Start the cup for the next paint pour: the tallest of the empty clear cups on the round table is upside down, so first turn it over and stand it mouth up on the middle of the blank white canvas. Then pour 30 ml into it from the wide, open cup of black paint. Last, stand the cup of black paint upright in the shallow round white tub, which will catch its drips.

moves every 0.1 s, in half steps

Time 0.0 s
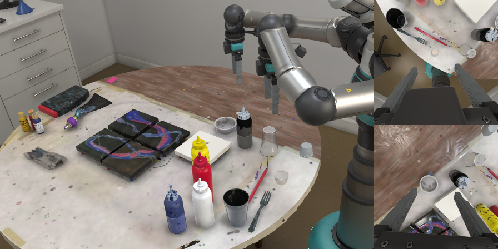C533 R529680589500600500507500400080e580648623 L546664510500600500492500600080e561629449

hold
L502502504
L503504510e500492504
L502510522e499482510
L502512534e496478520
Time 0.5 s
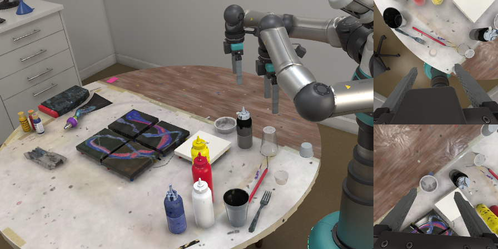C533 R529680588500600500507500400080e580648623 L547665513500600500492500600080e560627450

L503520547e495474528
L504528555e492480539
L506536563e489492549
L507542569500500500497e486508555
L507550571
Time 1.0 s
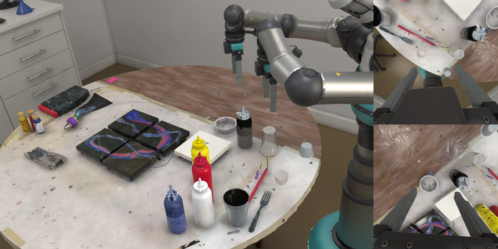C533 R529680589500600500508500400080e580648623 L548674530500600499492501600077e558624462

L507560569502500500496
L505564565
L506568557
L507568549
L506566543500500500496
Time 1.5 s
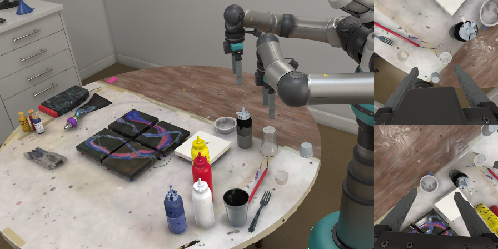C533 R529680589500600500508500400080e580648623 L550692545500600500492500600072e556633477

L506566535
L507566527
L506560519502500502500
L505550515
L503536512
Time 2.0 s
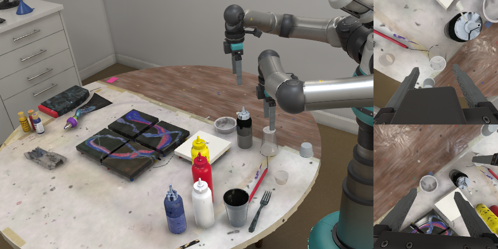C533 R529680588500600500508500400080e580648623 L551708551500600500492500600072e556643484

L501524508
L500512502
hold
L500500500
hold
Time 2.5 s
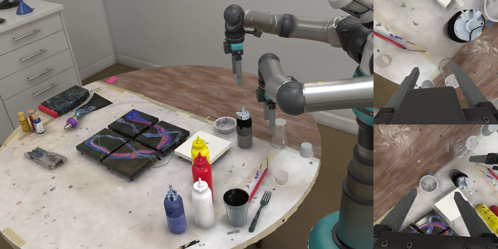C533 R529680589500600500508500400080e580648623 L551710552500600500492500600072e557644485

hold
hold
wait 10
L507500507
L515498514
L524498523
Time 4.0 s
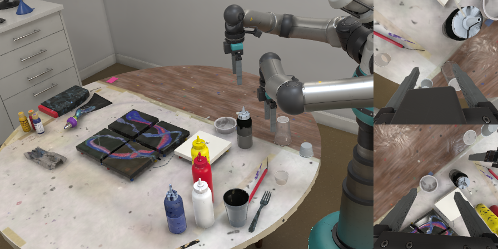C533 R529680589500600500508500400080e580648623 L553710553500600500492500600072e557644486

L531500531e505494531
L538500538
L540500538
L540502536
L537506532
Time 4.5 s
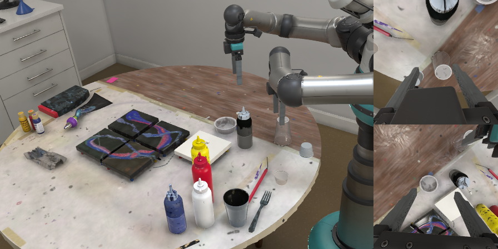C533 R529680588500600500507500400080e580648623 L563710563500600500492500600072e559644496

L528508523
L517508514
hold
L502502502
hold
hold
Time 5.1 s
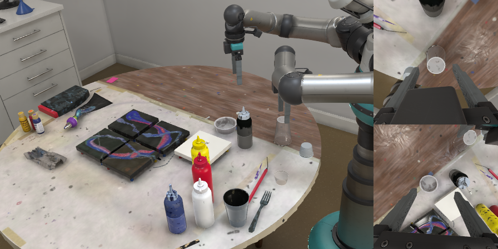C533 R529680588500600500508500400080e580648623 L567712566500600500492500600072e560645499

L500508500500500500497
L500516498
L500526500
L498536500
L500540502
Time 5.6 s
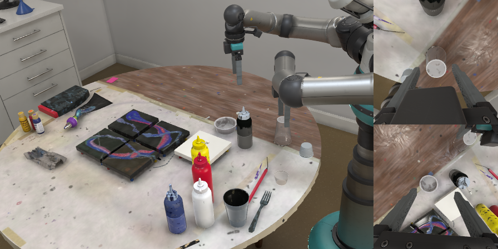C533 R529680589500600500508500400080e580648623 L567717566500600500492500600069e561648500

L500538500
L500530500500500500497
L498520500
L498510500
L500502500
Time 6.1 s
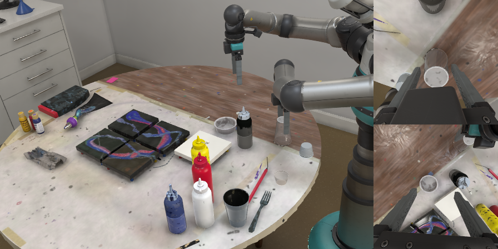C533 R529680589500600500507500400080e580648623 L567724566500600500492500600066e562652500

hold
L500500500500500500496
L500500500
L500500500500500500496
hold
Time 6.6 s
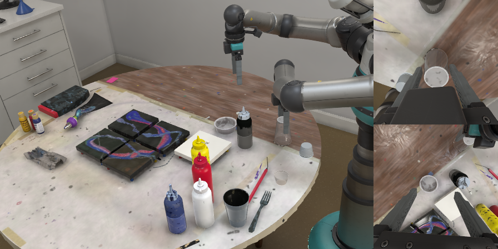C533 R529680589500600500508500400080e580648623 L567724566500600500492500600058e562652500

L500500500500500500496
hold
L500500500500500500496
hold
L500500500500500500496
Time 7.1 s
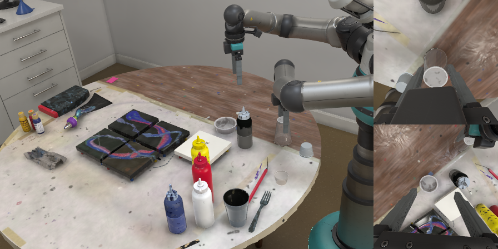C533 R529680589500600500508500400080e580648623 L567724566500600500492500600051e562652500

hold
hold
L500500500500500500496
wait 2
L500496500
R500500500498502500500e502492502 L500492500
R502500498494504499500 L498486498502500500496
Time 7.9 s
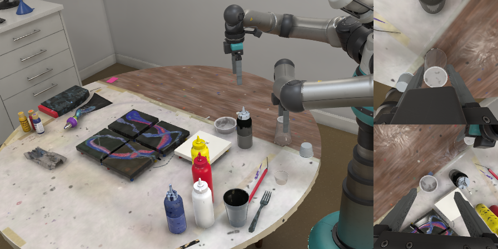C533 R529680588500600500507500400080e580647623 L567723566500600500492500600049e562652500

R502498498492504499500 L498480498
R500500498492504499500 L498472498504500500500
R500498496490506497500 L498466498
R503498494486508497500 L498464496504500500500
R505498494484510496500 L497464494506500499500e490476481
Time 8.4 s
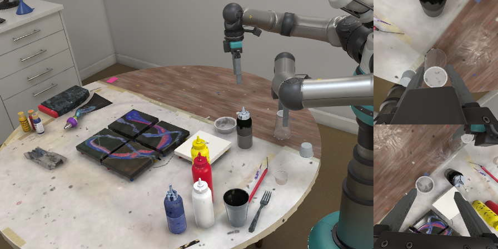C533 R529679587502600490502490401080e582647624 L566716566499600503492497600048e560648497

R505498492482512496500 L497462492510500499500
R503496490482512496500 L495462489512500501500
R503496490480512496500 L495462487514500501500
R505496488476512496500 L494462483516500502500
R503496486475512493500 L492464481518500500500
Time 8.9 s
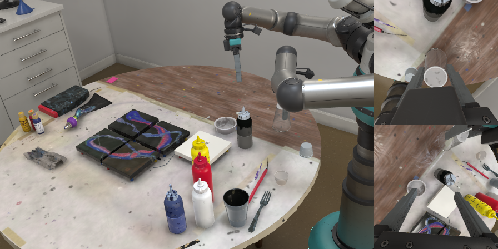C533 R530679585503596472490472404080e585648626 L565705562498599515492485599048e557644486

R503496486475514491500 L490464477522500500500
R506494484475514491500 L489466473526500501500
R508494483473514493500 L491466471530500503500
R508494481473514491500 L489466471532500503500
R506492481473514491500 L487466469532500501500
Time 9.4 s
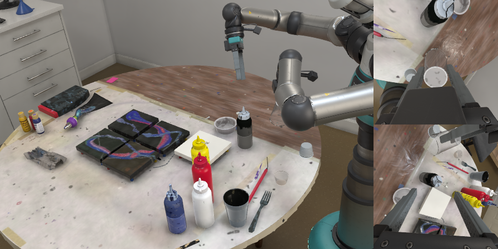C533 R532677581505586449475451416080e590648629 L562696555496592539493460592048e557645464

R506492481471512491500 L483466468534500502500
R508492481471512489500 L483466468536500502500
R508492481471512489500 L483466470536502502500
R506492479471512489500 L483468472536502504500
R506492479471512489500 L482470476534500503500
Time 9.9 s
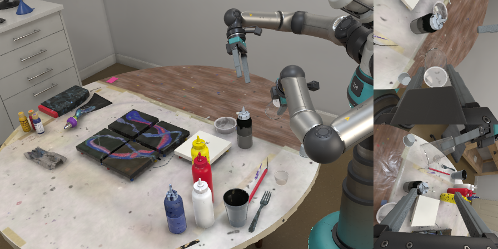C533 R534675575505568427461434435080e595649631 L557686547495574567495433574048e566652440

R509490475471510487500 L484470478532500501500
R511490475471508487500 L482470480532500501500e544516446
R509490475471508487500 L482472480532500501500
R511490473471506487500 L480472482532500503500
R511490471471506487500 L480474484532500503500
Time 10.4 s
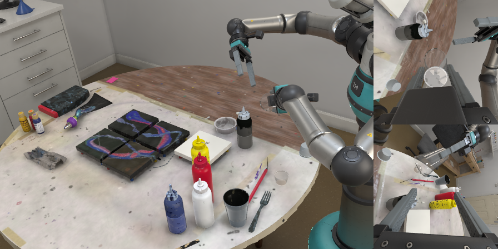C533 R536672568506546411448425458080e599650632 L553678541494551586496414551048e578658426

R509490471473504487500 L480474482530500503500
R509492473475504487500 L482476482530500501500
R509494473477502488500 L484480484528500501500
R509494475477502488500e504504500 L483482486526500503500
R509492475477502490500e504504500 L483482488524500502500
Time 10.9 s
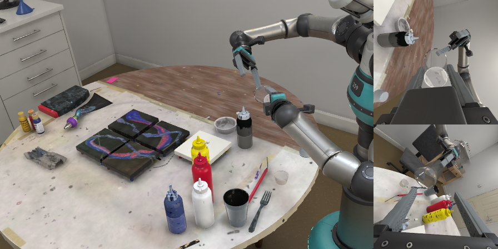C533 R538670561507523403438425478080e601653632 L548672537493526596498403526048e587666422

R508492477481502490500 L485484488524500502500
R508494479483500490500 L487486493522500502500
R508494481485500492500 L489488493518500502500
R506494484487500493500 L488490495516500502500
R505494486488500495500 L491492493514500501500
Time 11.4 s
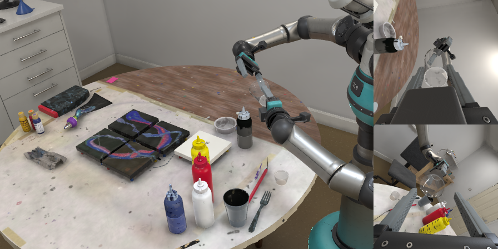C533 R540668555507507400432428490080e601655632 L544669534493508599499400508048e592675424

R505498488490500495500 L493494493512500501500
R503498490492500497500 L494494495510498501500
R503498494494500497500 L496496498
R500498496 L498498500504500500500
L498500500
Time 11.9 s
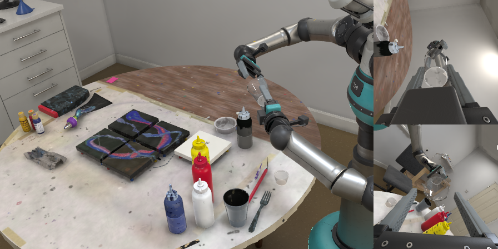C533 R541667553507500400430429495080e601657631 L543667533492500600500400500048e594679426

L500500500
hold
hold
R501500494
R501500486
